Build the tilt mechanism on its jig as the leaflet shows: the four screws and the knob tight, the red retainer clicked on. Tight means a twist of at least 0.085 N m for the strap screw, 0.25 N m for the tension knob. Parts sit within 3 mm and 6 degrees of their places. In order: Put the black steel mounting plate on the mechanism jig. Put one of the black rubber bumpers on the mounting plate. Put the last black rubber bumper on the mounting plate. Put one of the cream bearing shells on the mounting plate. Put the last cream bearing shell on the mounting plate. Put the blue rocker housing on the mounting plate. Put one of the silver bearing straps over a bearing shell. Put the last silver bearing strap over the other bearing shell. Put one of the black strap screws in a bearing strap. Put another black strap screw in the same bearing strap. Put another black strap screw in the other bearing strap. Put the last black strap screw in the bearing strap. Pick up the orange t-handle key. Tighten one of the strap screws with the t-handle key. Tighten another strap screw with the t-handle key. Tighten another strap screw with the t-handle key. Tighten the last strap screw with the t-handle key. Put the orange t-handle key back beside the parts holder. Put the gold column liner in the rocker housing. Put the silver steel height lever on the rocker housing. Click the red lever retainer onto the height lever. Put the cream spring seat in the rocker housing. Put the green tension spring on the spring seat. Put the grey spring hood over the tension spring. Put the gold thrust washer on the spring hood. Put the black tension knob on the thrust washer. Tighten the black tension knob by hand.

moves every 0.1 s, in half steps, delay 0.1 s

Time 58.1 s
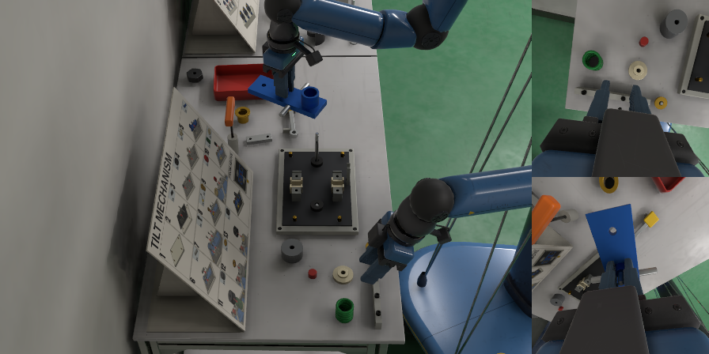C548 R501787572500600500559500581015e577751581 L536806463457590502504500600035e639755483

R535498419500562498500
R531496419498562498500
R529496417498560500500
R527496417500558500500
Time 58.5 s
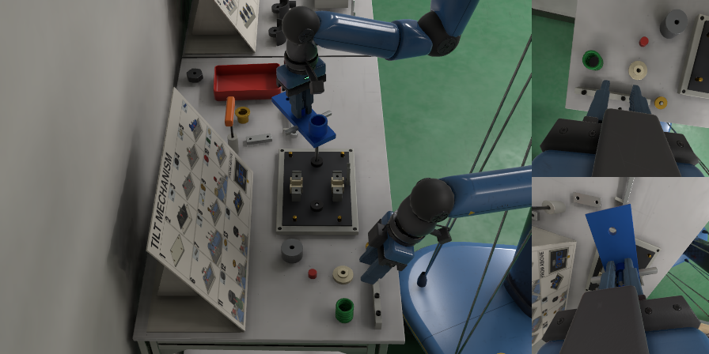C548 R510787553500600500592500540015e583752576 L536806463457590502504500600035e639755483

R523496425500552500500
R521496437498546500500
R518498455498534500500
R511500470498520500500
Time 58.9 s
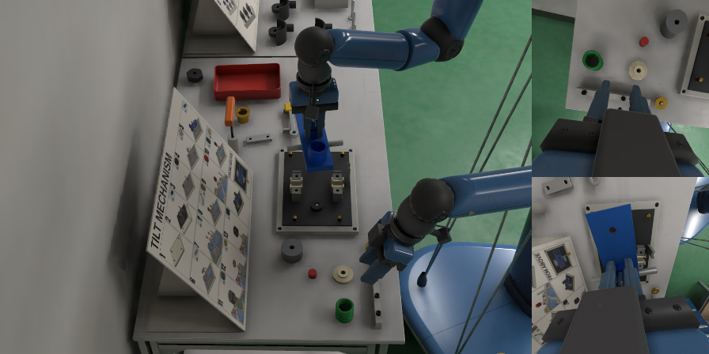C548 R515787539500600500600500505015e583752573 L536806463457590502504500600035e639755483

R507504486498510500500
R502506496
R500506500
R500502500
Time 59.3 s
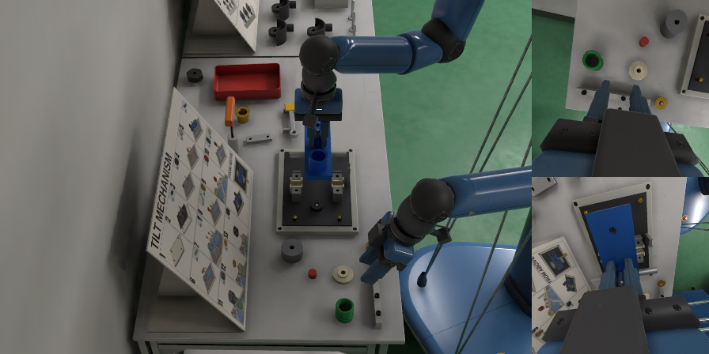C548 R516789535500600500600500495015e583752572 L536806463457590502504500600035e639755483

hold
R502496500
hold
hold
R500498500
